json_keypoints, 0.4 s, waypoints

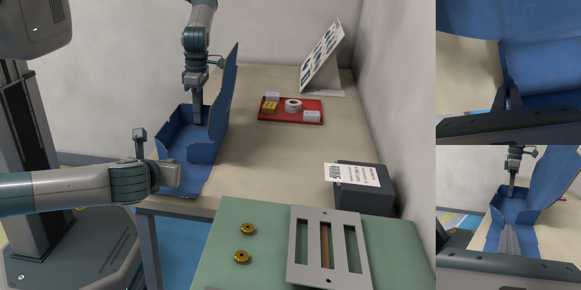R 525 -186 820, -2 91 -42, 100 1 -3, 0. L 518 113 806, 0 0 -100, 0 -100 0, 9. Base. Camera 806 -909 1313, -19 85 -50, 98 21 -1
{"right": {"points": [527.0, -295.2, 870.3, 515.0, -186.4, 820.1, 535.0, -186.3, 819.6]}, "left": {"points": [517.9, 112.9, 926.0, 517.6, 98.4, 806.1, 517.5, 127.1, 806.0]}, "base": [0.0, 0.0, 0.000]}

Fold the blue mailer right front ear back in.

{"right": {"points": [489.4, -280.3, 870.9, 477.0, -171.5, 820.7, 497.0, -171.3, 820.2]}, "left": {"points": [517.7, 112.9, 924.4, 517.5, 100.5, 804.5, 517.4, 124.5, 804.4]}, "base": [0.0, -0.1, 0.000]}
